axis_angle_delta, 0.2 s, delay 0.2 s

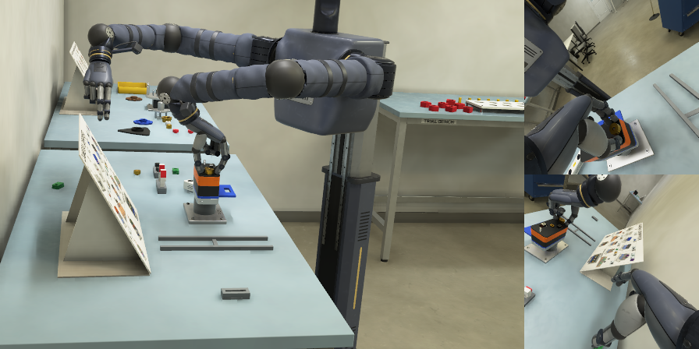R 579 -289 1088, 0 0 -100, 45 89 0, 96, tips 16 -12 123, 23 105 124, 6 105 126, -10 40 66, -21 39 60. L 440 38 996, 1 0 -100, 94 -35 1, 26, tips 14 -26 124, 24 -67 125, 6 -67 125, -10 -40 66, -22 -39 60. Base. Camera 1465 1550 1490, -60 -76 -27, -79 60 8

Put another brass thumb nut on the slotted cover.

right position: -2.6 -1.9 -2.3; rotation: 0.00 0.00 1.00 11.8; gripper: 7.1; thumb: 0.0 1.8 0.2; index: 0.0 -1.6 0.2; middle: 0.0 -1.3 -0.1; ring: 0.0 0.0 -0.1; little: 0.0 0.0 0.0
left position: 0.2 0.3 1.7; rotation: 0.01 0.03 1.00 1.0; gripper: 2.6; thumb: 0.0 0.0 0.0; index: 0.0 0.0 0.0; middle: 0.0 0.0 0.0; ring: 0.0 0.0 0.0; little: 0.0 0.0 0.0
base: 0.0 0.0 0.0
